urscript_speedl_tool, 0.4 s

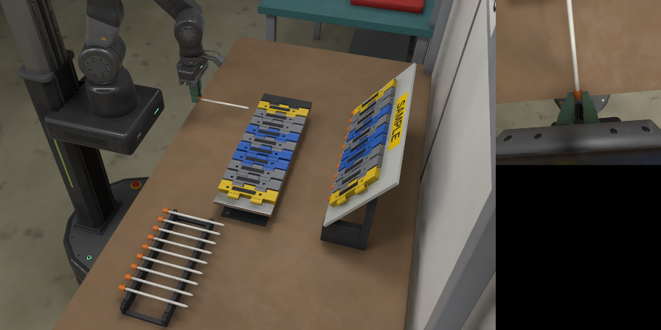R -164 904 1203, 0 100 -2, -30 -1 -95, 12. Base. Camera 1009, -1 70 71, 100 1 0

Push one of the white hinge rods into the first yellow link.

speedl(in_tool([0.002, -0.152, 0.067, 0.00, 0.00, 0.00]), a=5)
rq_move(254)
set_base([0.000, 0.000, 0.000])
